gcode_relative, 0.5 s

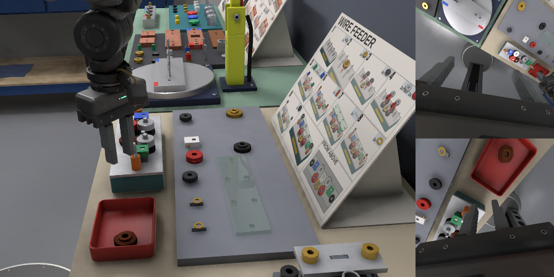R 310 -418 118, 1 0 -100, -88 -48 0, 27. L 457 -10 447, 0 0 -100, 0 -100 0, 110. Camera 196 -1110 504, 33 82 -47, 93 -38 -2

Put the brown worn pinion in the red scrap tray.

T1 G91 G1 X17.0 Y60.6 Z7.6 A0.0 B0.1 C-17.3 S27.2
